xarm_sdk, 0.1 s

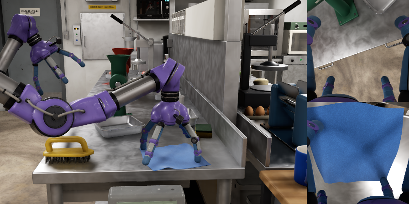R 682 -457 897, 0 0 -100, -24 97 0, 189, tips 0 -104 178, 146 0 157, 0 104 179, -146 0 158. L 629 153 1092, 47 -23 -85, -37 -93 5, 195, tips 0 110 179, 110 0 179, 0 -110 179, -110 0 179. Camera -88 -1166 1308, 68 70 -22, 71 -70 0
right.set_servo_cartesian([682.3, -457.1, 896.9, 179.8, 0.2, -166.3])
right.set_gripper_position(821)
right.move_thumb(0.0, -104.2, 178.5)
right.move_index(146.3, 0.0, 157.4)
right.move_middle(0.2, 104.2, 178.8)
right.move_ring(-145.7, 0.0, 157.8)
left.set_servo_cartesian([629.0, 152.8, 1091.7, 176.6, -31.1, -19.9])
left.set_gripper_position(850)
left.move_thumb(0.0, 109.7, 178.8)
left.move_index(109.8, 0.0, 178.8)
left.move_middle(0.1, -109.8, 178.8)
left.move_ring(-109.8, 0.0, 178.8)

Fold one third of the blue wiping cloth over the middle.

right.set_servo_cartesian([685.7, -466.2, 893.9, 178.8, 0.0, -170.8])
right.set_gripper_position(815)
right.move_thumb(0.0, -103.1, 179.5)
right.move_index(145.7, 0.0, 157.0)
right.move_middle(0.1, 104.1, 179.2)
right.move_ring(-146.1, 0.0, 157.5)
left.set_servo_cartesian([629.3, 152.7, 1091.5, 176.6, -31.1, -19.9])
